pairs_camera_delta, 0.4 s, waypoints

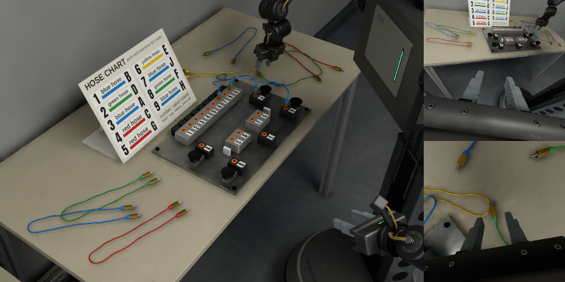R 203 -302 2096, -18 49 85, 88 -31 36, 40. L 299 173 1165, -44 -13 89, 86 -33 38, 40. Base. Camera 1232, 1 -74 -67

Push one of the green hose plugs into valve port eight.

R: position x=+1 y=+13 z=+7 rotation rx=-0.1 ry=+0.0 rz=+0.0 grip=-12 | L: position x=-1 y=+0 z=+0 | base forward=+0 left=+0 turn_left=+0.0
